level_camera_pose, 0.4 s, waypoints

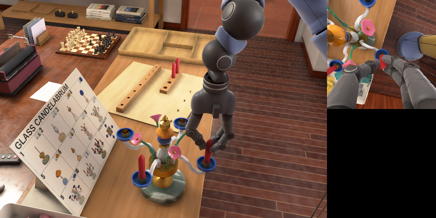R 141 614 679, 2 100 -1, 100 -2 4, 5, tips 0 -15 177, 15 11 178, -15 14 179. Base. Camera 861, 2 59 80, 100 -3 0
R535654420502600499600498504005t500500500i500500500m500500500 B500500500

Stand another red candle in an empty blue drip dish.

R535654420502600499600498504000t500505498i500498499m500493498
